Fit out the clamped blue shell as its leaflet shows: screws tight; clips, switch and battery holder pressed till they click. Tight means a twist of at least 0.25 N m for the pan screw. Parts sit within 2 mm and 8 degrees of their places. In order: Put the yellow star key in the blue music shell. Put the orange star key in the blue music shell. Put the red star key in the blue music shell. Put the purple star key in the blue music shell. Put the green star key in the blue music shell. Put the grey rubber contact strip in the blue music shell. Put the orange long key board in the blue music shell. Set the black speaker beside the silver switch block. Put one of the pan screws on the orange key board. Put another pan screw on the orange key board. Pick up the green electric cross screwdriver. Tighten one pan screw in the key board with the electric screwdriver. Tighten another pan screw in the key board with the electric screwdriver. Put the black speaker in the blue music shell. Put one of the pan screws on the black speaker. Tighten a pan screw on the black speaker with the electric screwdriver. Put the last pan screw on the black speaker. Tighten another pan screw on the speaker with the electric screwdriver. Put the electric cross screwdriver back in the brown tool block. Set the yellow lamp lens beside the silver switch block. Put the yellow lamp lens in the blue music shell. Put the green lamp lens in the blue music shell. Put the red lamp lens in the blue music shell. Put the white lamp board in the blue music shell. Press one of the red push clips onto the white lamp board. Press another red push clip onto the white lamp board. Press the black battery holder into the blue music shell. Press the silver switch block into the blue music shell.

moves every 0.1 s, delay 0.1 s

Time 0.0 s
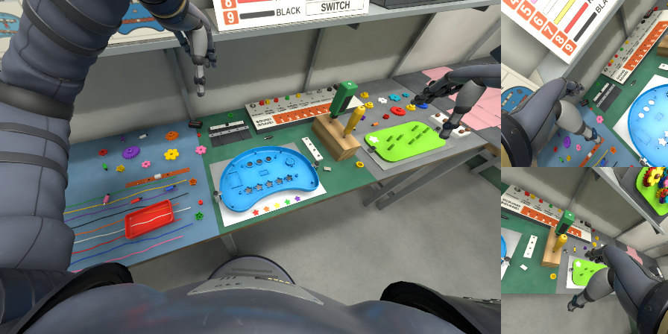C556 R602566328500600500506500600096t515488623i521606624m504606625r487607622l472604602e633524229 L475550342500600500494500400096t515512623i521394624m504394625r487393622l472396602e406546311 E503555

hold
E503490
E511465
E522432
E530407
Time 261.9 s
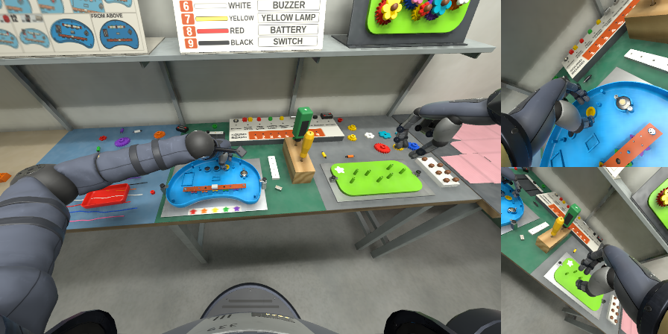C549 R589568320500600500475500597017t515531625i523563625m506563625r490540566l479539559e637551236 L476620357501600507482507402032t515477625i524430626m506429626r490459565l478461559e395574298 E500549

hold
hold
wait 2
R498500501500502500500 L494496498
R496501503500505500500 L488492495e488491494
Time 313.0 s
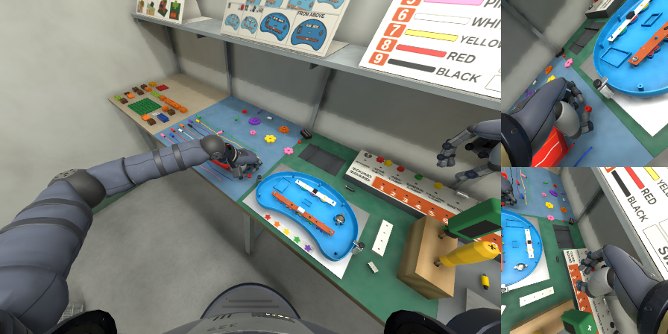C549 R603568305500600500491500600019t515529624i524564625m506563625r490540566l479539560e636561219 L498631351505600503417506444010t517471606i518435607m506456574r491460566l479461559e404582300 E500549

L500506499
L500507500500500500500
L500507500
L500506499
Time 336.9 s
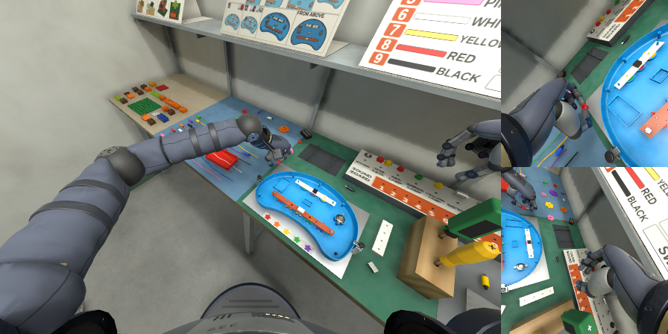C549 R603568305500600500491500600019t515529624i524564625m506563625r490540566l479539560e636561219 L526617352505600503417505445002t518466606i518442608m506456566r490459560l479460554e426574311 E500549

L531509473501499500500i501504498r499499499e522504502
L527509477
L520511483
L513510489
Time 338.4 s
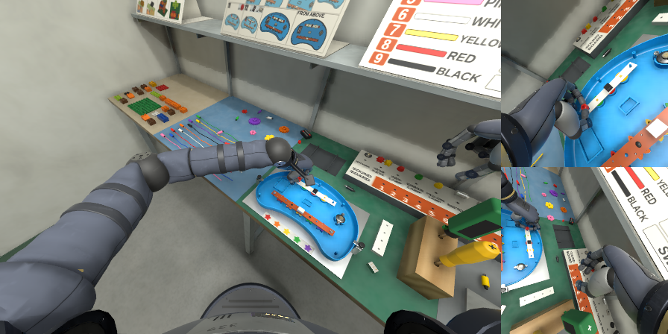C549 R603568305500600500491500600019t515529624i524564625m506563625r490540566l479539560e636561219 L541624340505600503417505444002t518466606i519442608m506456566r490459559l479460554e439579311 E500549

L500502500
L500504499
L500505500
L500504500
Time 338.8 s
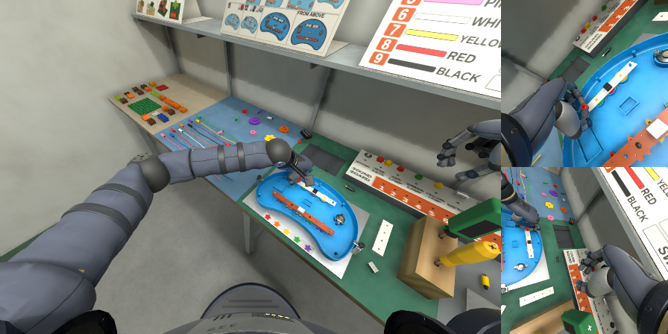C549 R603568305500600500491500600019t515529624i524564625m506563625r490540566l479539560e636561219 L541626340505600503417505444002t518466606i519442608m506456566r490459559l479460554e439580311 E500549

L500503500
L500503500
hold
hold
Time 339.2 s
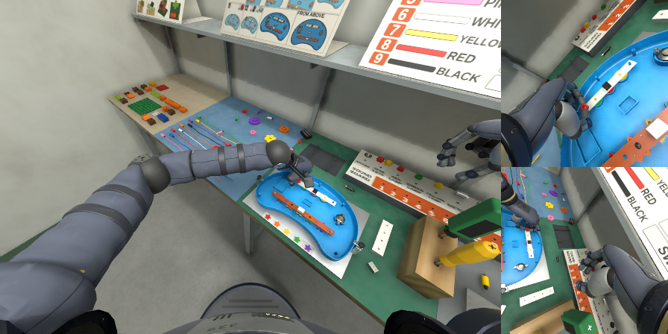C549 R603568305500600500491500600019t515529624i524564625m506563625r490540566l479539560e636561219 L542627340505600503417506444002t518466606i519442608m506456566r490459559l479460554e440580311 E500549

L499502500500500500500
hold
hold
L500501500
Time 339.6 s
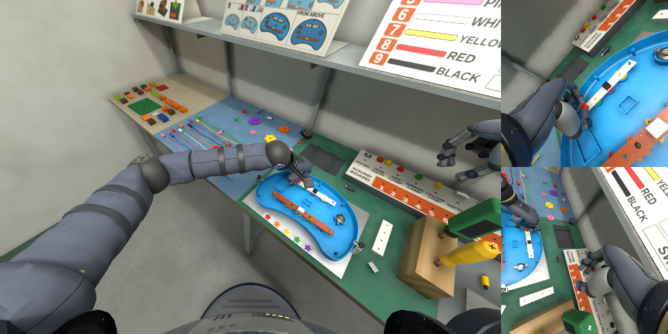C549 R603568305500600500491500600019t515529624i524564625m506563625r490540566l479539560e636561219 L541627340505600503417506444002t518466606i519442608m506456566r490459559l479460554e439581311 E500549

L500501500
hold
Lt500498500i500503499
Lt500499500i500501500
Lt500501500i500499500
Lt500502500i500498500
Lt500503500i500497500
hold
Li500497500
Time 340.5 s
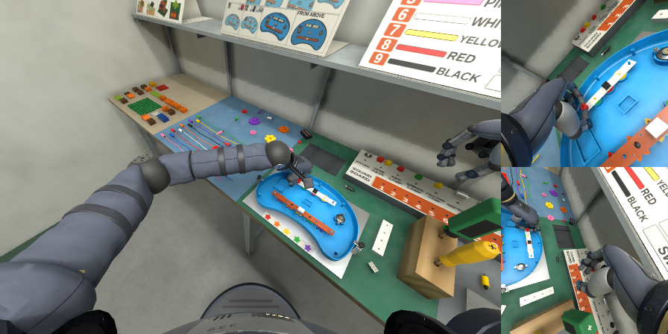C549 R603568305500600500491500600019t515529624i524564625m506563625r490540566l479539560e636561219 L541627339505600503417506444004t518468606i519442607m506456566r490459559l479460554e439581311 E500549

Lt500499500
L500499501t500499500i499497501
L500493501i499496501
L499486502500499500500
L493477502500495500500
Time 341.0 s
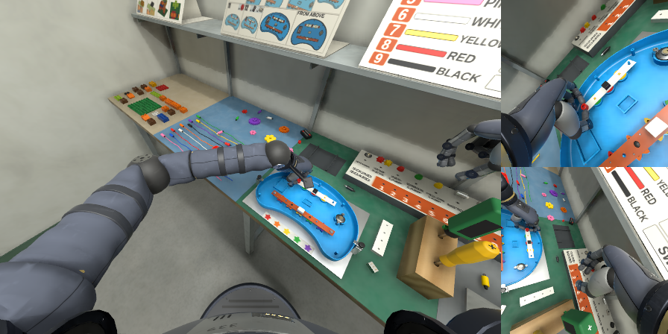C549 R603568305500600500491500600019t515529624i524564625m506563625r490540566l479539560e636561219 L541626339505600503417506444006t518469606i518439607m506456566r490459559l479460554e439580311 E500549

L484473501500490501500m500501503r500500502l500500502
L470476503500486501500m500501505r500502503l500500503e478487502
L458484503499484500500m500500506r501502504l500500503e467489499
L450490504499483500500m500500505r500502503e462495495
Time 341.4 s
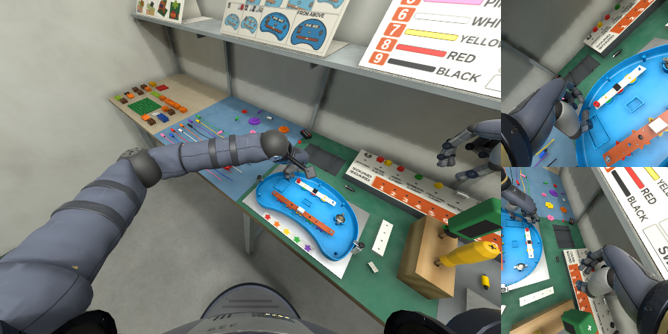C549 R603568305500600500491500600019t515529624i524564625m506563625r490540566l479539560e636561219 L532615341504600504427506431007t518469606i518437608m506457570r490460561l478460556e430575312 E500549

L449495502499484501500i500501500r500500502l500500502
L449499502499484501500r500500502
L449500503499483501500
L449500503499483501500r500500502
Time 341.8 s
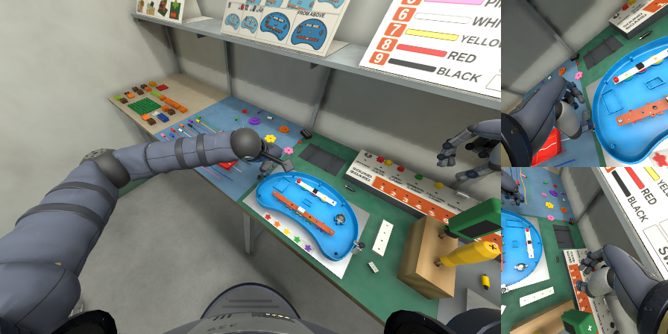C549 R603568305500600500491500600019t515529624i524564625m506563625r490540566l479539560e636561219 L510613342503600504447505416006t518469606i518437608m506457574r490461564l478460558e413575307 E500549

L448499502499484501500r500499501l501501501e465496485
L448500501499484501500r500499501e464495483
L448500501499483501500e466496481
L448501501499483501500e467497479
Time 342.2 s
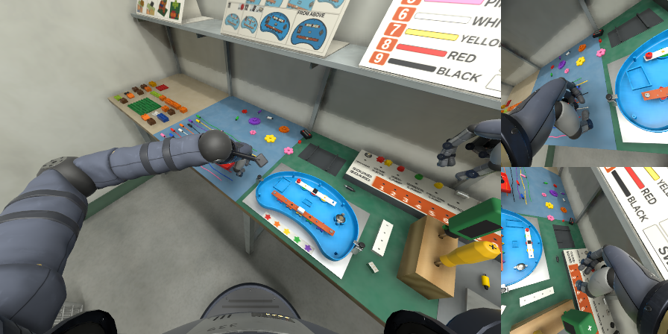C549 R603568305500600500491500600019t515529624i524564625m506563625r490540566l479539560e636561219 L488613343502600503469504405006t518468606i518438608m506457574r490460566l479461559e398574300 E500549

L449502502499484501500e471497479
L449502502499484500500e471496477
L449501503499483500500
L449501504499483501500
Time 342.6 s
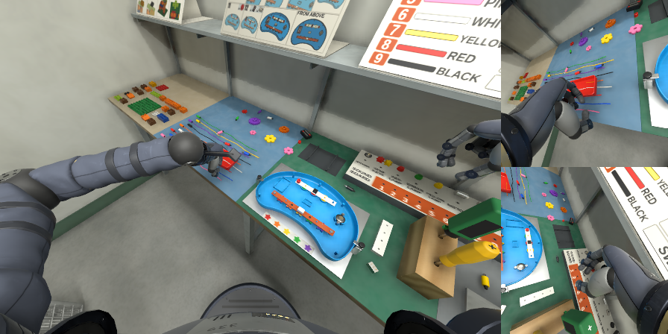C549 R603568305500600500491500600019t515529624i524564625m506563625r490540566l479539560e636561219 L466614343501600502493502400006t518468606i518438608m506457574r490460566l479461559e385572290 E500549

L449501505499484501500
L449500505500484500500
L448500504500483500500
L448500502499483501500e480489476
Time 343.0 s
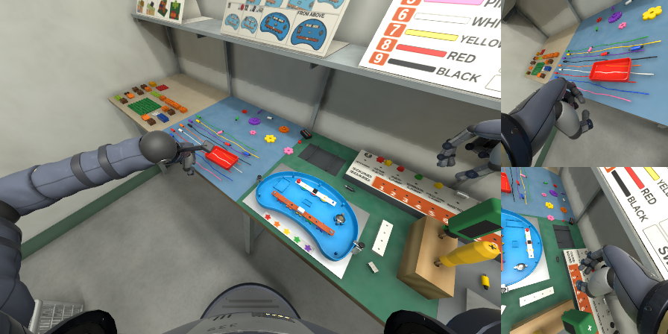C549 R603568305500600500491500600019t515529624i524564625m506563625r490540566l479539560e636561219 L444614346500600502518502402006t518468606i518438608m506457574r490460566l479461559e376570279 E500549

L448500502499484500500
L449500502499484500500
L450501502499484500500
L455501502500485500500
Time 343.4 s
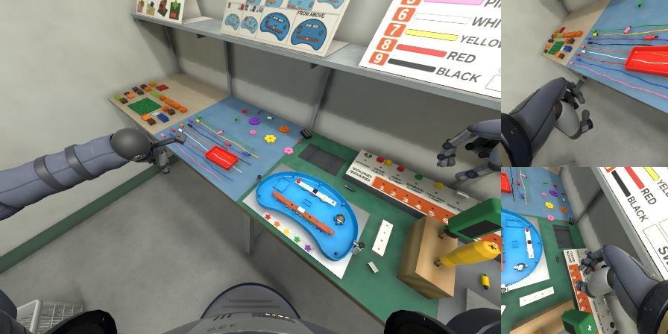C549 R603568305500600500491500600019t515529624i524564625m506563625r490540566l479539560e636561219 L421614346500600500541500409006t518468606i518438608m506457574r490460566l479461559e369567269 E500549

L462500502500487500500
L472500501499490501500
L479499501499493501500
L487499501500496500500
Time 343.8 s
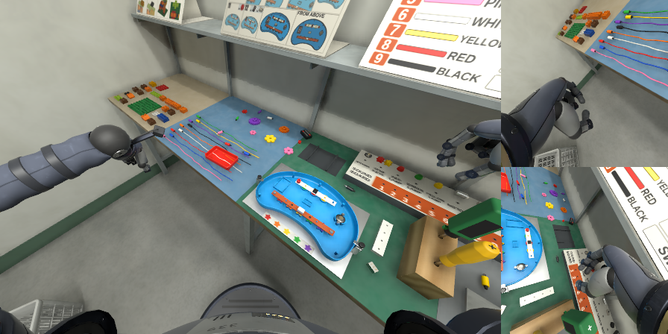C549 R603568305500600500491500600019t515529624i524564625m506563625r490540566l479539560e636561219 L407614347500600500555500417006t518468606i518438608m506457574r490460566l479461559e367565265 E500549

L493500501500498500500
L497500500500499500500
hold
L500500500
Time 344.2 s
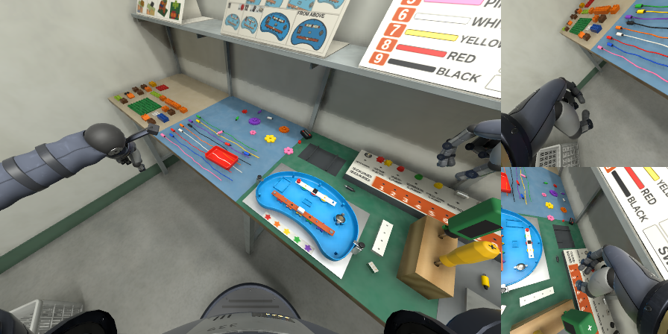C549 R603568305500600500491500600019t515529624i524564625m506563625r490540566l479539560e636561219 L403614347500600500559499419006t518468606i518438608m506457574r490460566l479461559e367565264 E500549

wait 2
B500500495
B500500487
B500500478
R501500499 L501499500 B500500469
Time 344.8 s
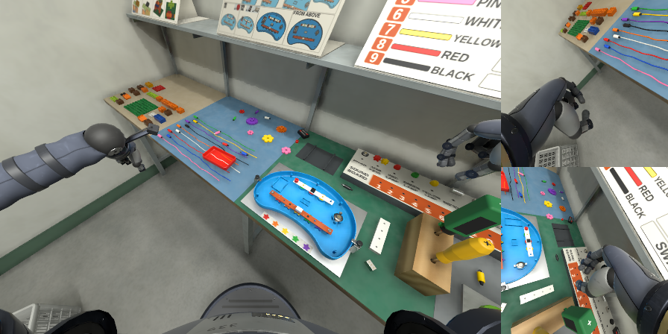C549 R603568305500600500491500600019t515529624i524564625m506563625r490540566l479539560e636561220 L404614347500600500559499419006t518468606i518438608m506457574r490460566l479461559e366565263 E500549

B500500460
L501500501 B500500452
B500500445
R501500499 L501500500 B500500439
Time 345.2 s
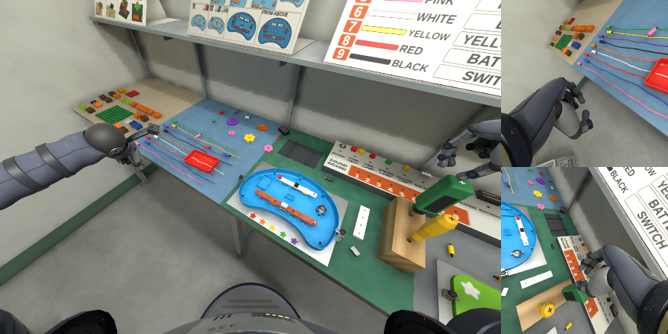C549 R603568304500600500491500600019t515529624i524564625m506563625r490540566l479539560e636561222 L404614348500600500559499419006t518468606i518438608m506457574r490460566l479461559e366565262 E500549

B500500433
B500500428
L501500500 B500500423
B500500420
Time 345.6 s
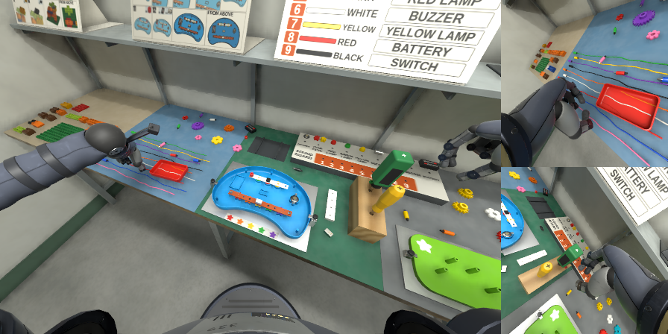C549 R604568304500600500491500600019t515529624i524564625m506563625r490540566l479539560e636561222 L404614348500600500559499419006t518468606i518438608m506457574r490460566l479461559e365565261 E500549

B500500418
L500499500 B500500417
B500500417
B500500417
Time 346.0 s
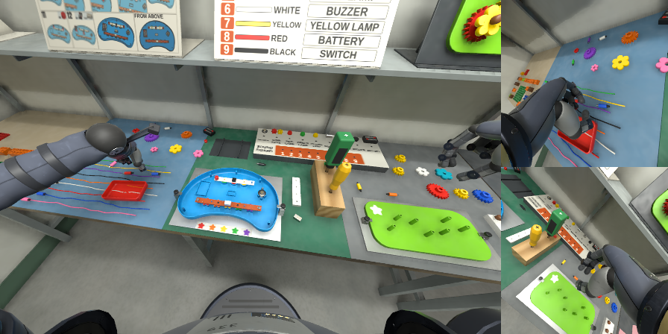C549 R604568304500600500491500600019t515529624i524564625m506563625r490540566l479539560e636561218 L404614348500600499559499419006t518468606i518438608m506457574r490460566l479461559e367565265 E500549

B500500419
B500500422
B500500427
B500500432
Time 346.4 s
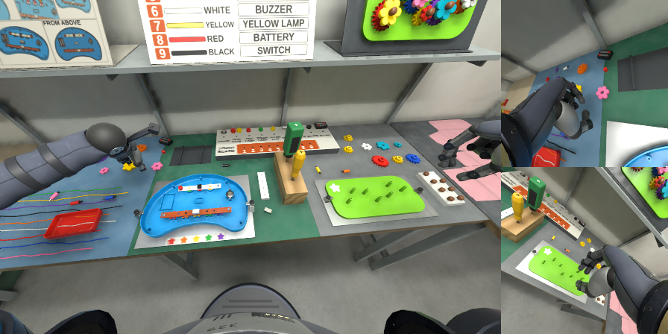C549 R604568304500600500491500600019t515529624i524564625m506563625r490540566l479539560e636561218 L404614348500600499559499419006t518468606i518438608m506457574r490460566l479461559e367565265 E500549

B500500437
B500500444
L499500499 B500500451
B500500459
